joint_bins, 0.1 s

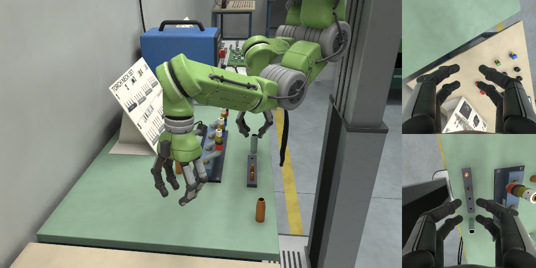R joints -67 -45 81 65 135 126 -153, 206 91 158, 0 -1 -100, 100 -10 0, 26, tips 18 -20 146, 18 21 147, -18 21 147, -18 -21 147. L joints 44 -17 62 68 126 138 53, 371 487 200, 4 7 -100, -86 50 0, 34, tips 18 25 147, 18 -25 146, -18 -25 146, -18 25 146. Torso joints 836. Base. Camera 230 1089 652, 13 -88 -45, -99 -13 -3

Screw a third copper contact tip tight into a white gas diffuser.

128 133 119 125 133 119 131 52 128 128 128 128 128 128 128 128 128 128 128 128 128 128 128 128 128 128 128 69 128 128 128 128 128 128 128 128 128 128 128 128 128 128 128 128
